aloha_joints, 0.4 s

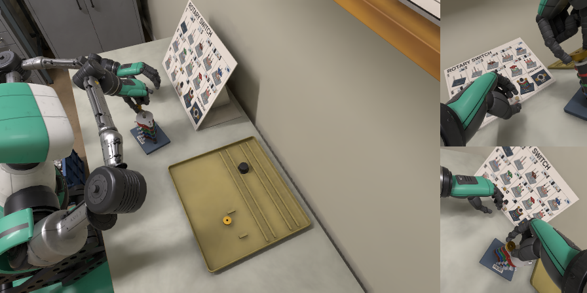R joints 152 13 -86 100 92 -85 75, 486 106 132, 0 0 -100, 97 25 0, 1, tips 2 35 125, 28 58 126, 7 45 70, -10 42 62, -22 41 56. L joints 112 98 -78 134 76 -21 34, 569 224 78, 50 -43 -75, -75 22 -63, 20, tips 15 -30 124, 21 -64 125, 4 -65 125, -12 -65 122, -27 -67 109. Torso joints 48. Base. Camera 432 -577 806, 27 51 -82, 89 -45 2
[1.963, 1.703, -1.354, 2.335, 1.323, -0.362, 0.596, 0.21, 0.015, -0.030, 0.124, 0.021, -0.064, 0.125, 0.004, -0.065, 0.125, -0.012, -0.065, 0.122, -0.027, -0.067, 0.109, 2.651, 0.235, -1.505, 1.749, 1.598, -1.484, 1.310, 0.01, 0.002, 0.035, 0.125, 0.028, 0.058, 0.126, 0.007, 0.045, 0.070, -0.010, 0.042, 0.062, -0.022, 0.041, 0.056, 0.048, 0.000, 0.000, 0.000]

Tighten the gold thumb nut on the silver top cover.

[1.963, 1.703, -1.353, 2.335, 1.323, -0.362, 0.596, 0.21, 0.015, -0.029, 0.124, 0.021, -0.064, 0.125, 0.004, -0.064, 0.125, -0.012, -0.065, 0.122, -0.027, -0.067, 0.109, 2.651, 0.236, -1.505, 1.751, 1.598, -1.484, 1.310, 0.00, 0.014, 0.039, 0.122, 0.019, 0.051, 0.122, 0.007, 0.045, 0.070, -0.010, 0.042, 0.062, -0.021, 0.041, 0.056, 0.048, 0.000, 0.000, 0.000]
